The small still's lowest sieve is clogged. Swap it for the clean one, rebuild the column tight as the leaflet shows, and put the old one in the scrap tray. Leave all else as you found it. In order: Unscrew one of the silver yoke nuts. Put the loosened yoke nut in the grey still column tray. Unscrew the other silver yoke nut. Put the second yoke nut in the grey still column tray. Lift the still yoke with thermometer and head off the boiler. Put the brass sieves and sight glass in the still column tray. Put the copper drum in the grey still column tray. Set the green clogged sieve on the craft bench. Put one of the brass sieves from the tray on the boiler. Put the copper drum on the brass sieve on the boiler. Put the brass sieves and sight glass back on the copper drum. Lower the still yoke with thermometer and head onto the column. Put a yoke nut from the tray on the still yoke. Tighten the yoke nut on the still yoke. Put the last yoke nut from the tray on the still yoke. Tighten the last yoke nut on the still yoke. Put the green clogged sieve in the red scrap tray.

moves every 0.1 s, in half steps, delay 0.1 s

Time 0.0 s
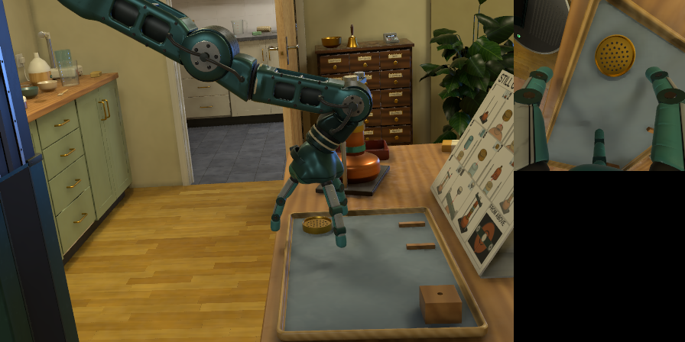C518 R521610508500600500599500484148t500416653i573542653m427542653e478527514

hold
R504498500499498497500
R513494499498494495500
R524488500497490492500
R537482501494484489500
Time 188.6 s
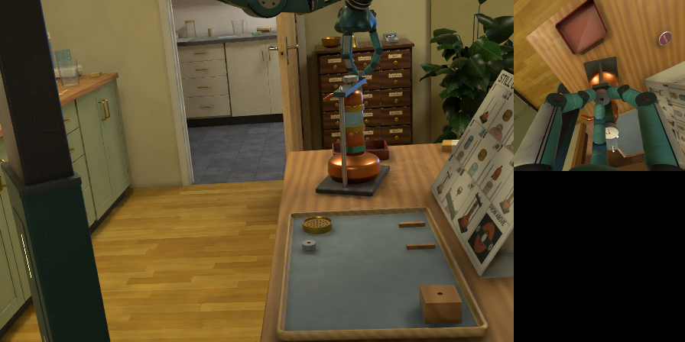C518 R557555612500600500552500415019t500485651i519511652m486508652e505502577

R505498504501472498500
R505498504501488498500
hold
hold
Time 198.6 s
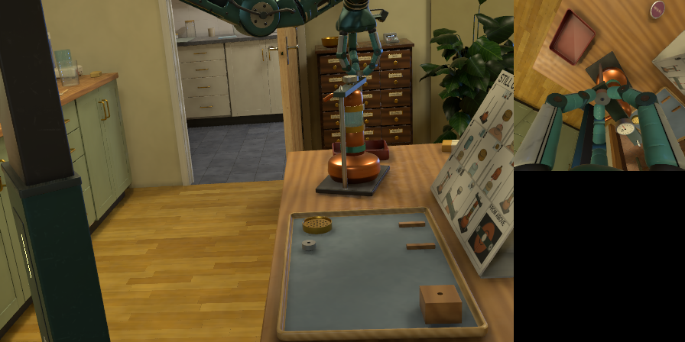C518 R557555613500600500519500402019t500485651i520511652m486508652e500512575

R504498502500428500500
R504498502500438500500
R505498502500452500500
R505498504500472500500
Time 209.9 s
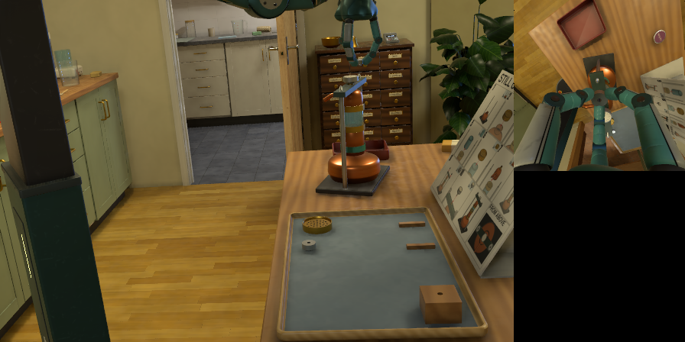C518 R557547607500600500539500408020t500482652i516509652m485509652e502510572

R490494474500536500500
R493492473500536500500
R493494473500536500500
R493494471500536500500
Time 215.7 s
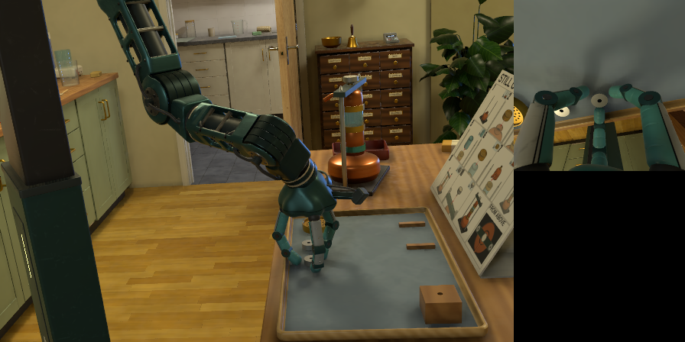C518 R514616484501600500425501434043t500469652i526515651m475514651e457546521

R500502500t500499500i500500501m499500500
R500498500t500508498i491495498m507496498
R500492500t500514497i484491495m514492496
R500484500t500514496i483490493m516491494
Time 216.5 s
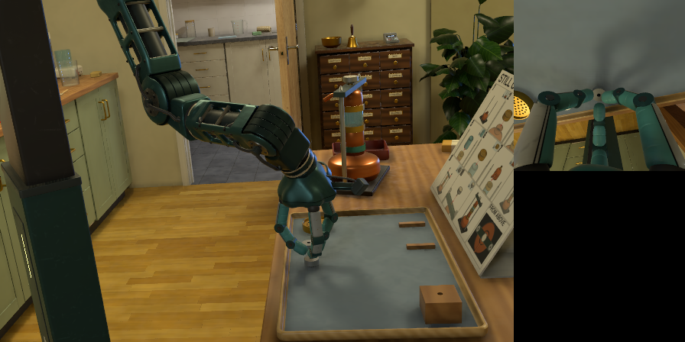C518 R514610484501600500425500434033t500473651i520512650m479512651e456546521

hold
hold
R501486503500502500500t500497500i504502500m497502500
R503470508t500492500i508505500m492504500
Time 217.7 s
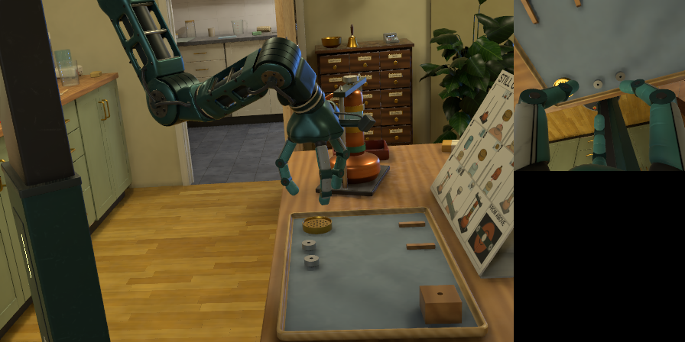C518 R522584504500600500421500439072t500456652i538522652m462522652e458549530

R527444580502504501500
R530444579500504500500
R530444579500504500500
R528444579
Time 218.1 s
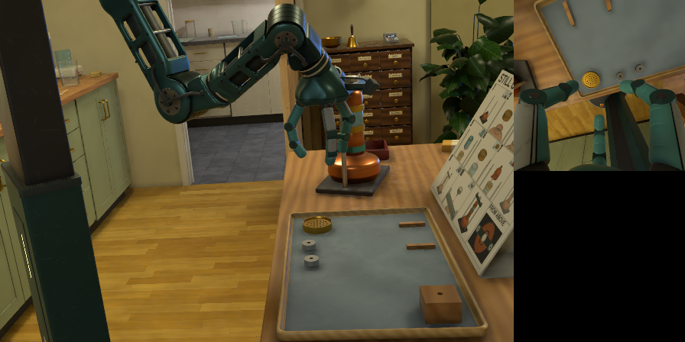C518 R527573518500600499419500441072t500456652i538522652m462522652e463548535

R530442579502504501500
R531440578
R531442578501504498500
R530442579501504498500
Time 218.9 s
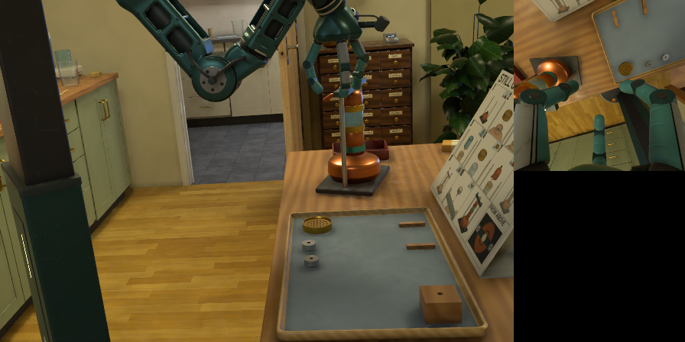C518 R540550554500600499417500445072t500456652i538522652m462522652e480540548

R529482592502496501500
R530490595501496498500
R530494595501494498500
R528496594500494500500
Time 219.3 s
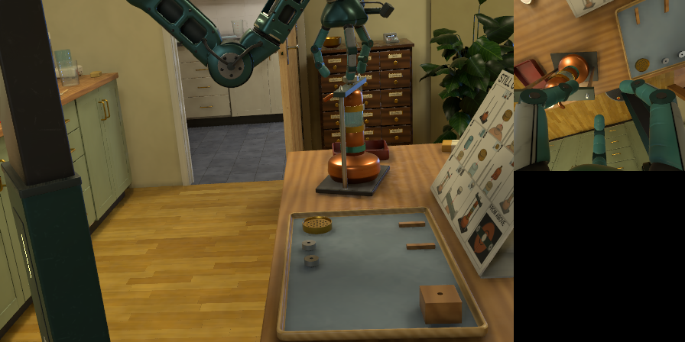C518 R545547571500600500418500443072t500456652i538522652m462522652e485535558

R525500581500496500500
R519510565501496498500
R512518542
R506522527
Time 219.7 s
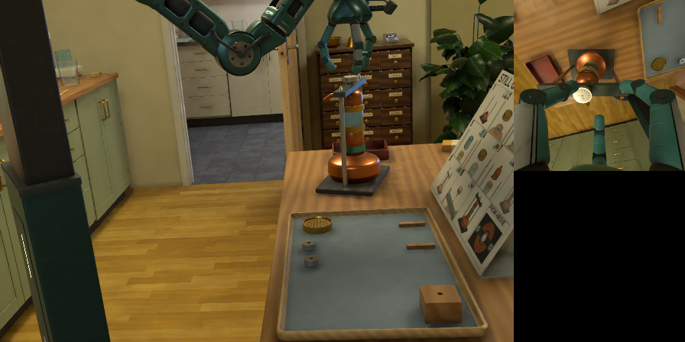C518 R550548587500600500420500440072t500456652i538522652m462522652e487533566

R501516512
hold
hold
hold
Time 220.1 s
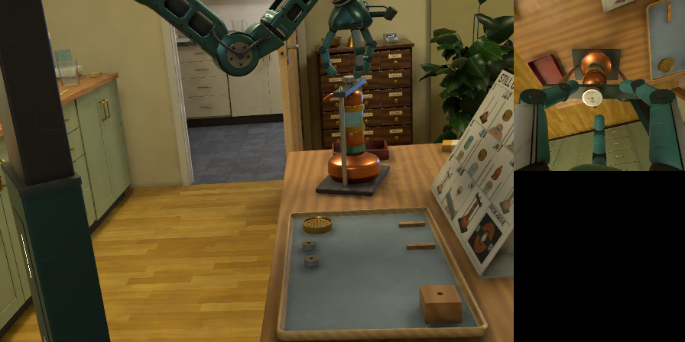C518 R551551590500600500420500440072t500456652i538522652m462522652e486533566

hold
R500504500t500501500i499499500m501499500
R500508500t500505499i494497499m506496499
R500514500t500502500i498499500m502499500
R500518500t500503500i496498500m504498500
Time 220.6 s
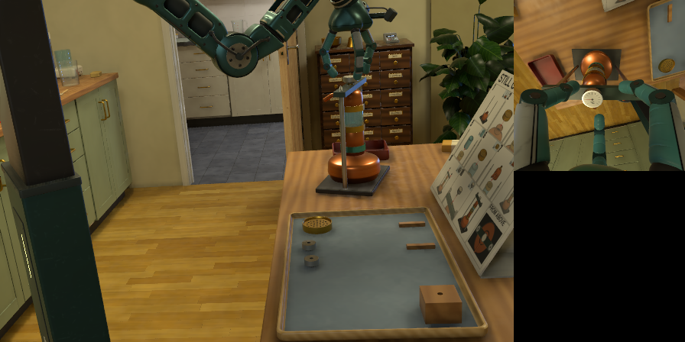C518 R551552590500600500420500440064t500459652i535520652m465520652e485534566

R500522500t500500501i501501501m499501501
R500524500
R498524499
R498520499
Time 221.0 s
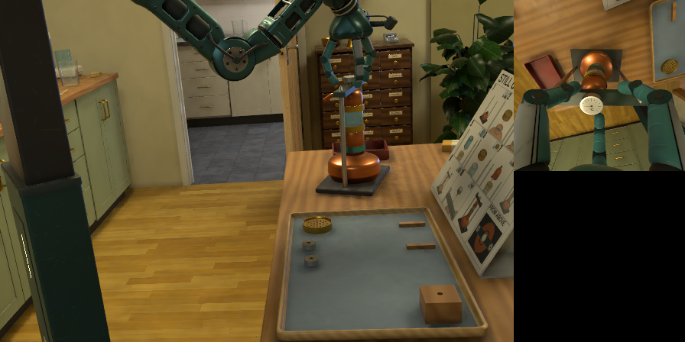C518 R551557590500600500420500440066t500459653i535520653m465520653e483536565

R500514500
R499510502
hold
hold
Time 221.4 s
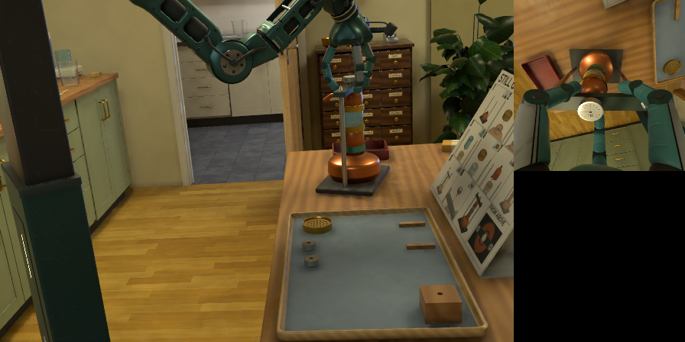C518 R550560590500600500420500440066t500459653i536521653m464521653e482537565

R500500500
hold
Rt500503500i497499500m503498500
Rt500506500i496497500m505497500
hold
Rt500506500i496497500m505497500
Rt500506500i496497500m505497500
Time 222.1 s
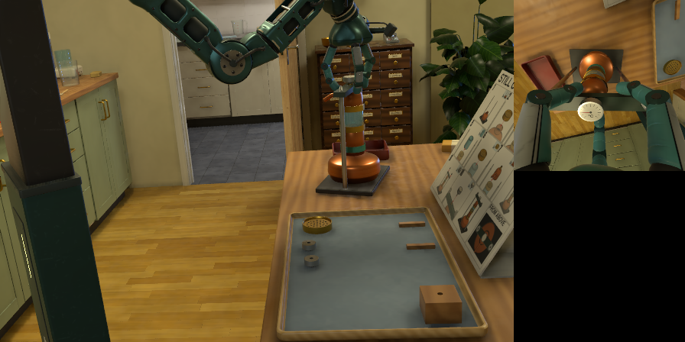C518 R550560590500600500420500440055t500465653i531518653m469518653e482537565

Rt500506500i496497500m505497500
Rt500506500i496497500m505497500
Rt500506500i496497500m505497500
Rt500506500i496497500m505497500
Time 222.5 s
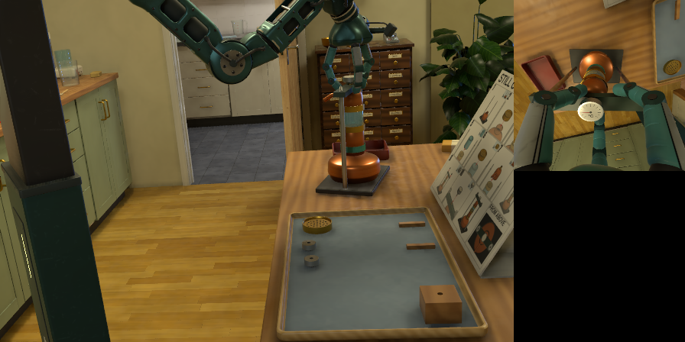C518 R550560590500600500420500440043t500471653i527516652m474515653e482537565

Rt500506500i496497500m501499500
Rt500507499i496497500
Rt500508499i495497500
Rt500508499i495497500
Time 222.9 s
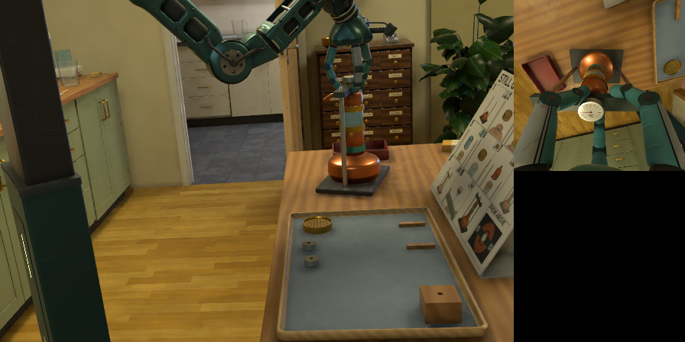C518 R551559590501600500420500440037t500476653i523513653m474515653e482537565

R498500499t500507499i500500499
Ri501501500m502499499
Rt500510496i490494496m512493496
Rt500517492i481489491m521488490
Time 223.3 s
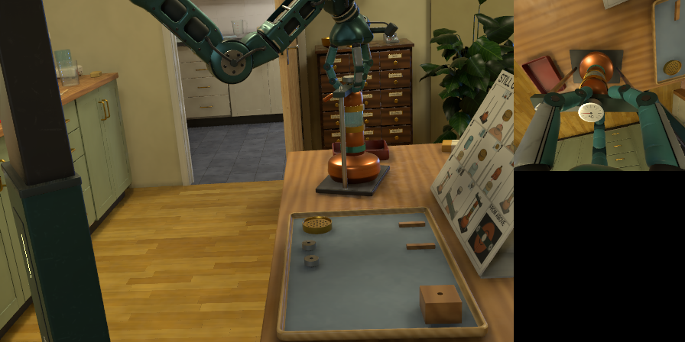C518 R551559590501600500420501440031t500479654i519511652m474515653e482537565

Rt500522488i475486486m528484485
Ri479488488
R496496500t500518490i482490489
R495494502t500515492i485492491
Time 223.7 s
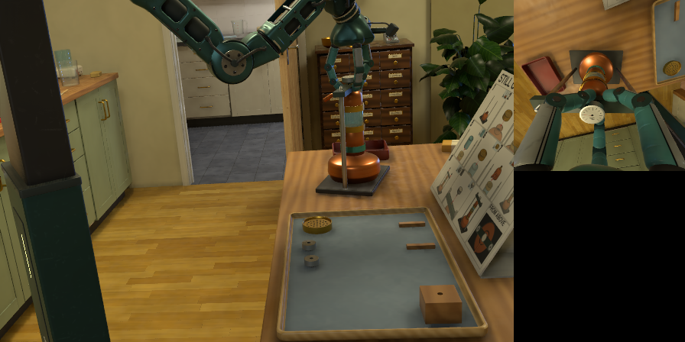C518 R551560589500600500420500440024t500485651i513508650m474515653e482537565

R494492504i485492491m528483485
R495488502
R495486502t500514493i484493491m528483485
R494484504i484493491m528483485
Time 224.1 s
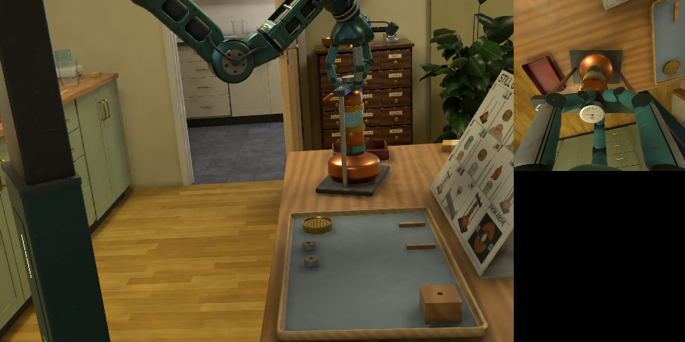C518 R551559589500600500420500440024t500485651i513508650m474515653e483536565

R494482504t499514493i484493491m528482485
R495480502i484494491m528482484
R495480502t499514493i484494491m528482484
R495480502t499514493i484494491m528482484
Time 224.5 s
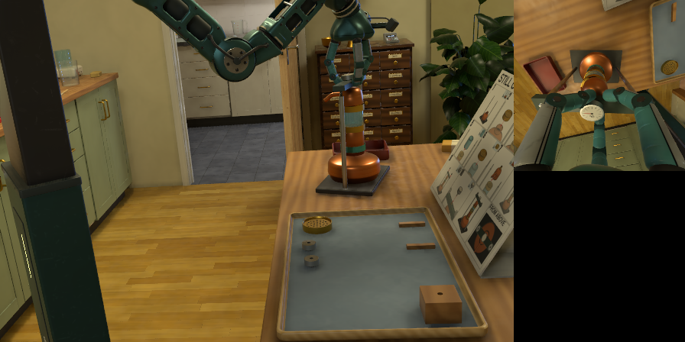C518 R551556589500600500420500440024t500485651i513507649m473515653e484535566

R497482501t499514493i484495492m528482484
R496482500t499513493i484495492m528481484
R496482500t499513494i485496493m528481484
R498484499t499513493i486497493m529481483
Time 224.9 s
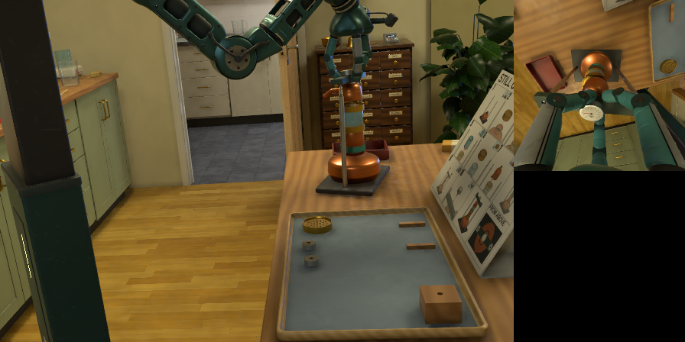C518 R551554590500600500420500440023t500486651i512507649m473516653e485535566

R499486497t499512493i486498493m529481483
Rt498512493i486498494m529480483
Rt498512494i486499494m529480483
Rt498511494i487499494m529480483
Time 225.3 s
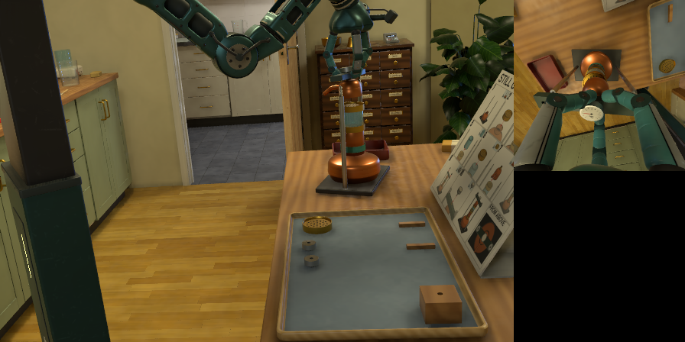C518 R551553590500600500420500440022t500486650i512507649m473516653e485534566

Rt498511494i487500494m529480482
Rt498511494i487500494m529480482
R499492497t498511494i487500495m529480482
R498488499t498511494i488501495m529480482
R498484499t498511494i488501495m529479482
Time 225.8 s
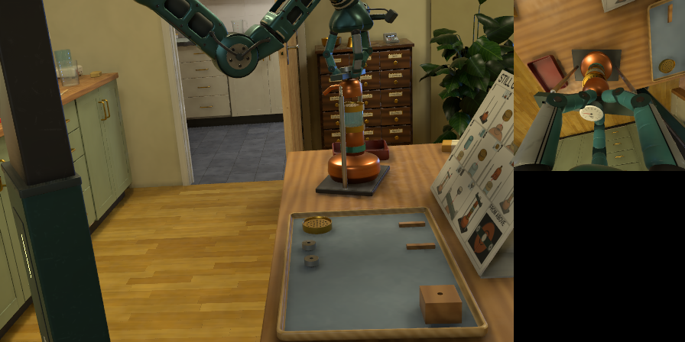C518 R551552590500600500420500440022t500487650i512507649m473516653e485534566

R498482499t498511495i488502496m529479482
R498484499502500501500t498510495i488502496m529479482
R500484500504500502500t498510495i488502496m529479482
R503484499507498503500t498510495i487503496m529479482
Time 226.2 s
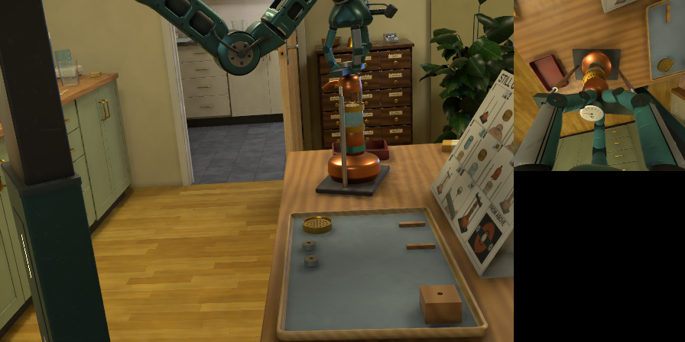C518 R551549590500600501420501440023t500486651i512507649m473516653e487533566

R503482497509498504500t498510495i487503496m529479482
R503480497509498504500t498510495i487504496m529478482
R503478497511496505500t498510495i487504496m529478482
R502474496511496505500t498510495i487504496m529478482
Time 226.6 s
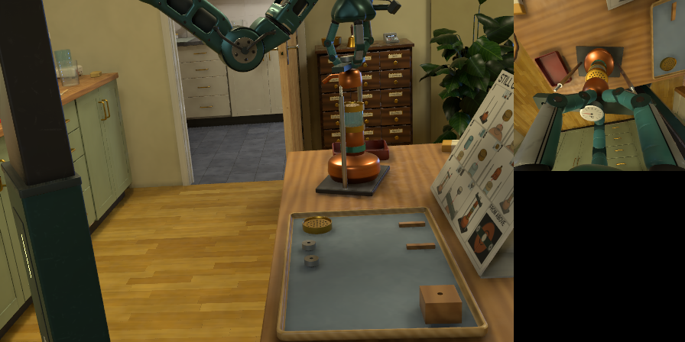C518 R552546589497600507421502438023t500486651i512507649m473516653e490530564

R502472495508498506500t498510495i487505496m529478482
R503470493506500505500t498510495i487505496m529478482
R503472493504500506500t498510495i487505496m529478482
R502476495t498510495i487505496m529478482
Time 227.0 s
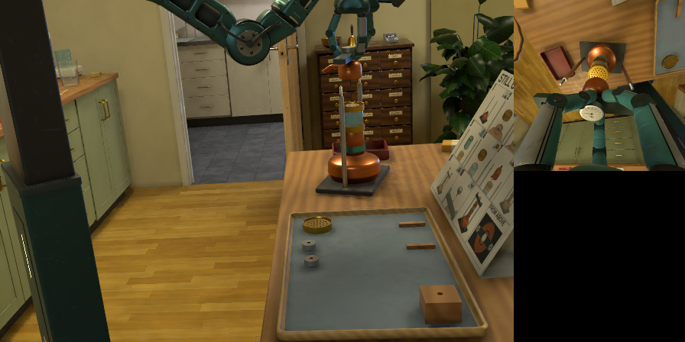C518 R552540588493599512422502438023t500486651i512507649m473516653e493526562

R502484496501500503500t498510495i487505496m529478482
R501490498t498510495i487505496m529478482
Rt498510495i487505496m529478482
Rt498510495i487505496m529478482
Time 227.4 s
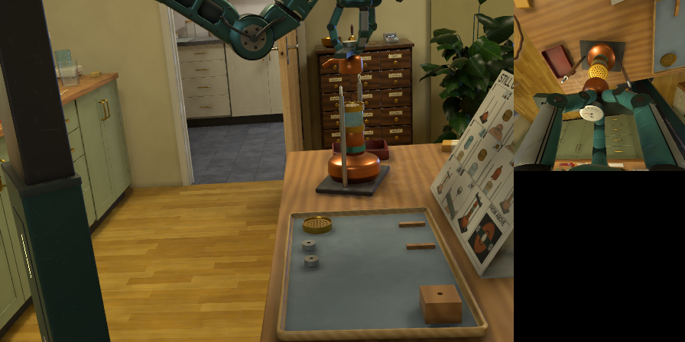C518 R553538588492599512422501438023t500486651i512507649m473516653e495525562

Rt498510495i487505496m529478482
R498496499t498510495i487505495m529478481
R500496491t498510495i487505495m529478481
R503496479500504500500t498510495i487505496m529478481
R504498467500506500500t498510495i487505496m529478481
R504498456500508500500t498510495i487505496m529478481
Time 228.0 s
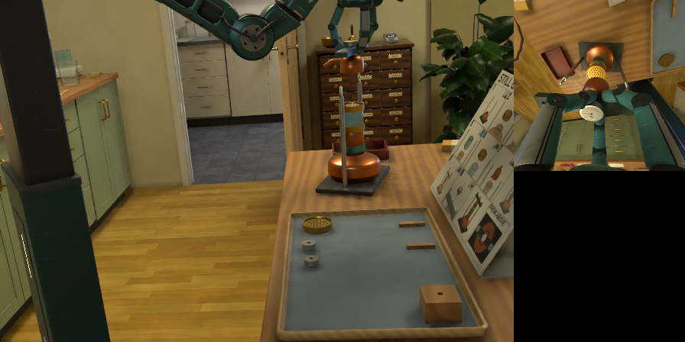C518 R553538584492599512420501440023t500486651i512507649m473516653e495525560

R507498442502510501500t498510495i487505496m529478481
R510496434502512501500t498510495i487505496m529478481
R510496430500514500500t498510495i487505496m529478481
R509498432500514500500t498510495i487505496m529478481
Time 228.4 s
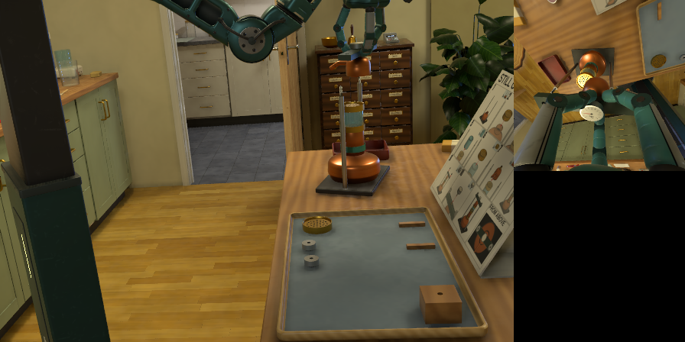C518 R555538571493599513416502447023t500486651i512507649m473516653e495525553

R507502435500514500500t498510495i487505496m529478481
R506508439500512500500t498510495i487505496m529478481
R503518444500512500500t498510495i487505496m529478481
R500528447500512500500t498510495i487505496m529479481
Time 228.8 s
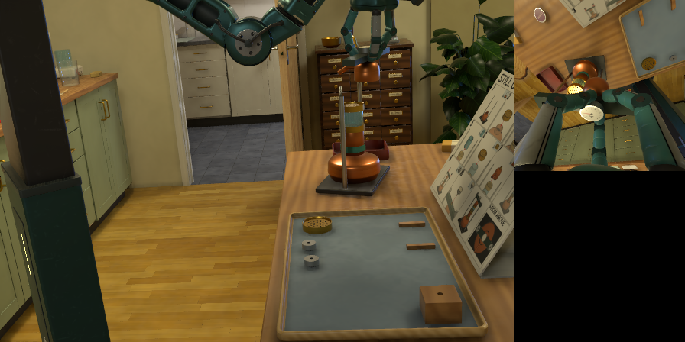C518 R557541559495599514411501455023t500486651i512507649m473516653e494526546

R498534451500514500500t498510495i487505496m529479481
R495540452500512500500t498510495i487505496m529479481
R497546459500512500500t498510495i487505496m529479482
R497554468500510500500t498510495i487505496m529479482
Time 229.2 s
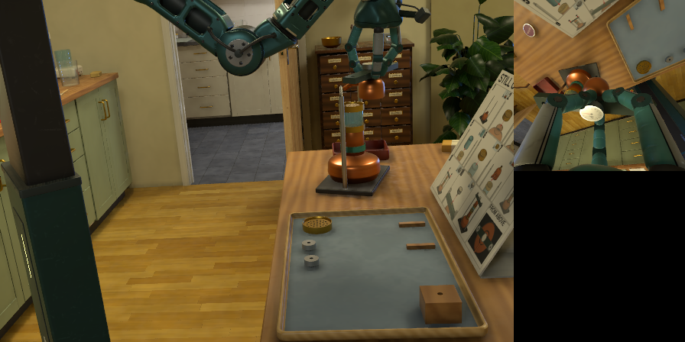C518 R556551548496599514407501464023t500486651i512507649m473516653e489531542

R498556479t498510495i487505496m529479482
R499560488t498510495i487505496m529479482
R499562497t498510495i487505496m529479482
R500562500t498510495i487505496m529479482
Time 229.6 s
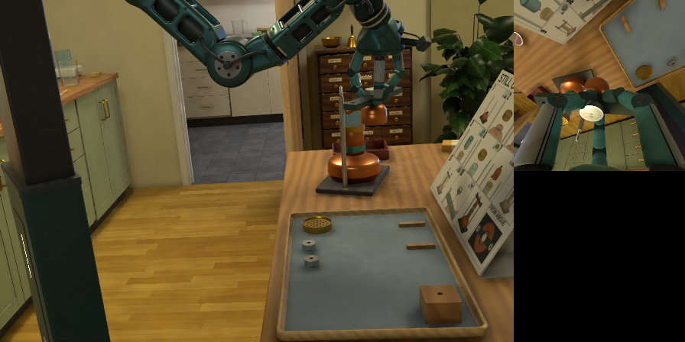C518 R556563546496599514406501465023t500486651i512507649m473516653e484536542

R499564502t498510495i487505496m529479482
R499564502t498510495i487505496m529479482
R497564501t498510495i487505496m529479482
R498564499t498510495i487505496m529479482
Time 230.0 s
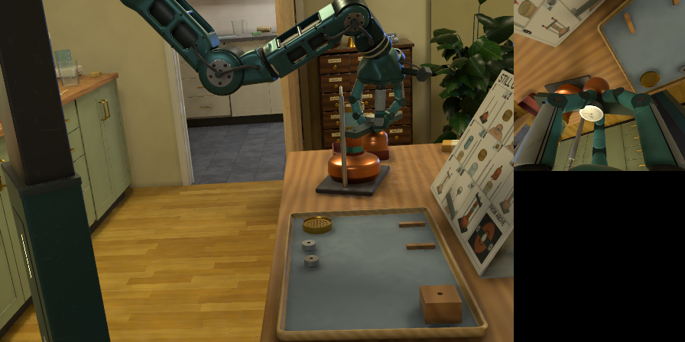C518 R556577546496599514406501465023t500486651i512507649m473516653e480539542

R498564499t498510495i487505496m529479482
R497564501t498510495i487505496m529479482
R497564501t498510495i487505496m529479482
R498562499t498510495i487505496m529479482
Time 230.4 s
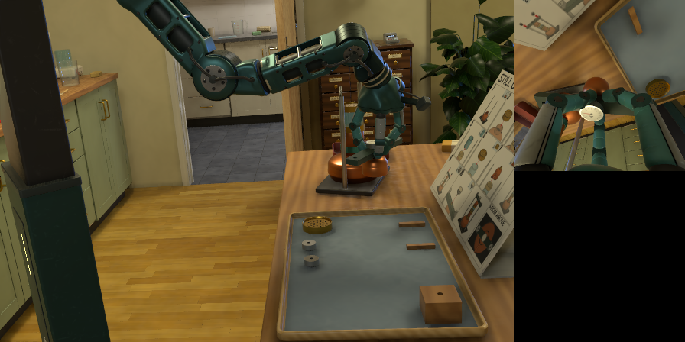C518 R556591546496599514406501465023t500487651i512507649m473516653e477541543

R500554500t498510495i487505496m529479482
R500546500t498510495i487505496m529479482
R500534500t498510495i487505496m529479482
R498524499t498510495i487505496m529479482
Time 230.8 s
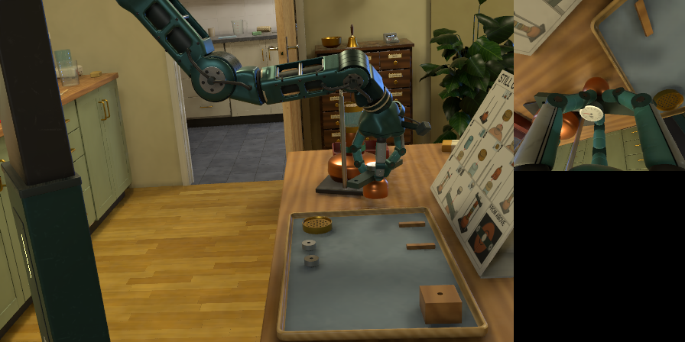C518 R556602546496599514406501465023t500487651i512507649m473516653e477541543

R498518499t498510495i487505496m529479482
R498514499t498510495i487505496m529479482
R500506500500500500500t498510495i487505496m529479482
Rt498510495i487505496m529479482
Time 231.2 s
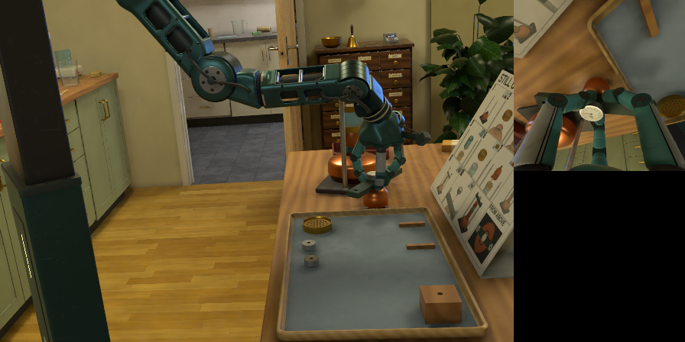C518 R556605546496599514406501465023t500487651i512507649m473516653e477541543

R500496500t498510495i487505496m529479482
Rt498510495i487505496m529479482
Rt498510495i487505496m529479482
Rt498510495i487505496m529479482
R500498500t498510495i487505496m529479482
R500500500t498510495i487505496m529479482
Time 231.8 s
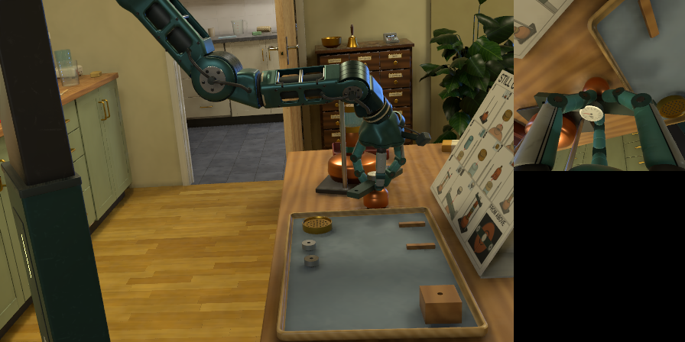C518 R556605546496599514406501465023t500487651i512507649m473516653e477541543

R500502500t498510495i487505496m529479482
R499504502t498510495i487505496m529479482
R499504502t498510495i487505496m529479482
R500504500t498510495i487505496m529479482
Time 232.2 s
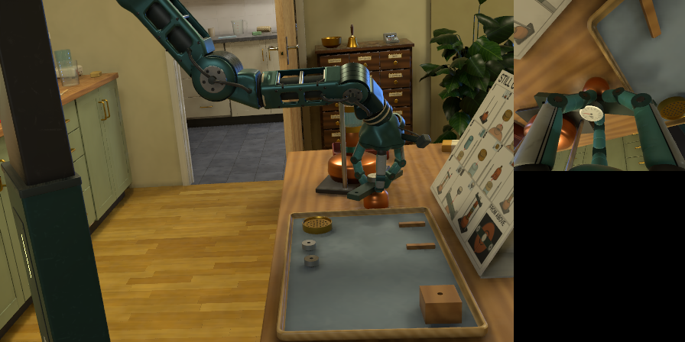C518 R556606546496599514406501465023t500487651i512507649m473516653e477541543

R500504500t498510495i487505496m529479482
R500504500t498510495i487505496m529479482
R500504500t500513492i484491490m529483485
hold
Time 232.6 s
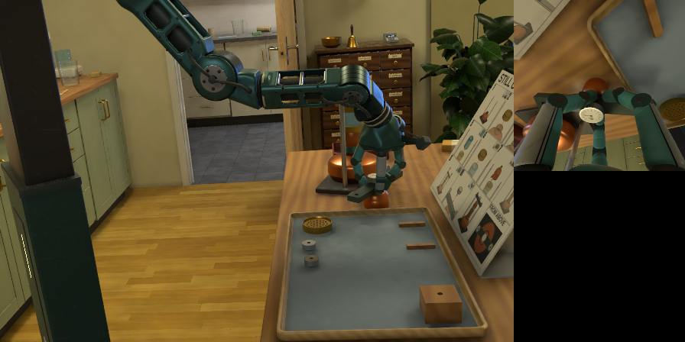C518 R556607546496599514406501465022t500487650i511506649m473516653e478541543

R498502499
hold
hold
hold
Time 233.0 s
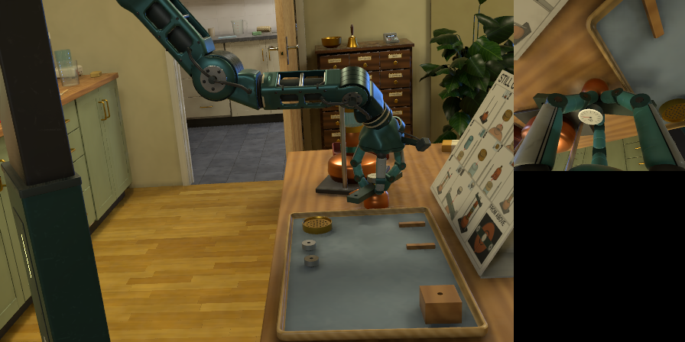C518 R556608546496599514406501465020t500489649i510506648m472516653e478541543

R500500500t500510494i487493492m529483485
Rt500499499i498499498m519489491
Rt500476504i519511504m498501498
Rt500462504i534520505m484509499
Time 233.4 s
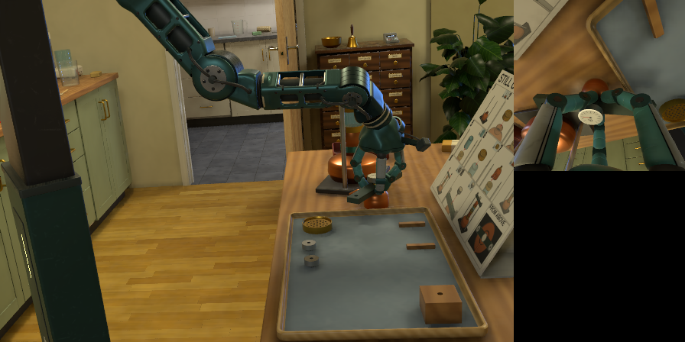C518 R556608546496599514406501465034t500477651i518510650m472516652e478541543

Rt500464503i536521504m481511499
Rt500476500i524514501m482510500
Rt500491499i509505499m492505499
Rm498501500
